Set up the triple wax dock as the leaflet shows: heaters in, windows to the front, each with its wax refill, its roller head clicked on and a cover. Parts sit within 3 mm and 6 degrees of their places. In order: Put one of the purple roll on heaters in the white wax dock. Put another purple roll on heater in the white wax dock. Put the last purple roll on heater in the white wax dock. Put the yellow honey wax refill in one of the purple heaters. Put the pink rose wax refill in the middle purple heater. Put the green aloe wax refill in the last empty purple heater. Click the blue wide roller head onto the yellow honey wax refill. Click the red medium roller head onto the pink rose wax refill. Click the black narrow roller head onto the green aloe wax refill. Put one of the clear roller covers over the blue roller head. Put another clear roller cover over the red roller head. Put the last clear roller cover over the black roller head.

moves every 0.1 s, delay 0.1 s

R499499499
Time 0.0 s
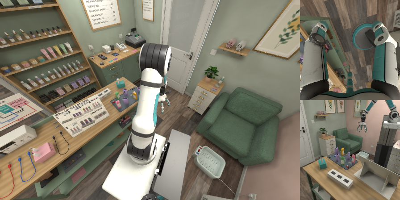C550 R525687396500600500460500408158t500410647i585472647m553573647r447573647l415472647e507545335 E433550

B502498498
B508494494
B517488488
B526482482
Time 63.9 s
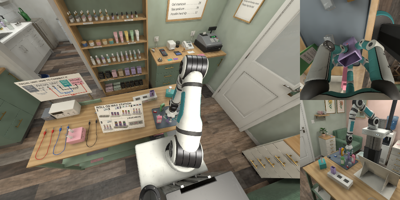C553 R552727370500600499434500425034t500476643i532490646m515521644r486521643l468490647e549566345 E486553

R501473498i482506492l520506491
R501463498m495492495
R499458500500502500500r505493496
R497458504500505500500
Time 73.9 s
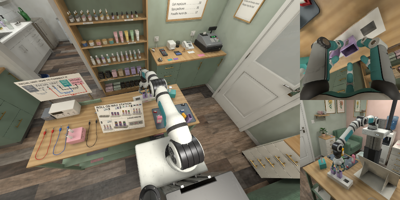C553 R487712445501600497469503595065t500459646i539487646m524532646r476533646l460487647e515609358 E486553

hold
hold
R507496494t500499500m501501500r499501500
R514493490l499500500
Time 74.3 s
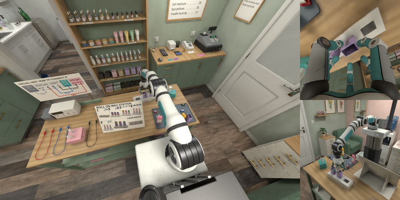C553 R488712445501600496469504595065t500459646i539487646m524532646r476533646l461487647e515608358 E486553

R524489485
R531487479500501500500t500499500i501500500m501501500r499501500
R536485475501502500500
R538487473t500499500
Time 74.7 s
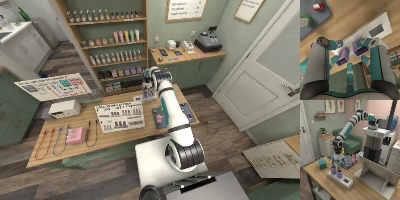C553 R498708438500600497470503595067t500458647i540487646m525534646r475534646l460487647e519594356 E486553

R539492473500501500500m500501500
R540496474t500499500r500501500l499499500
R540497474499501500500i501500500m500501500
R540498473499502500500t500499500m501501500
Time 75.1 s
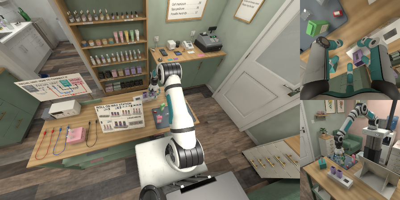C553 R515705427500600498471502596069t500457647i540487646m525534647r475534647l460487647e527578352 E486553

R540498473r499501500
R540498473t500499500i501499500l499500500
R541498474500501500500
R541499474t500499500i501499500
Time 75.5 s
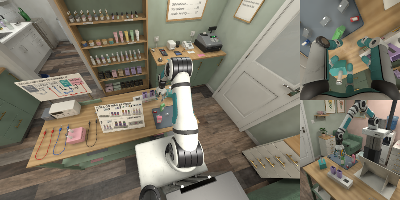C553 R532705416500600498473502596071t500456647i541487647m526535647r474535647l459486647e535569348 E486553

R540499473500501499500m500501500
R539498472499502499500t500499500i501500500m501501500r499501500l499500500
R538497473
R538498474500501500500i501500500
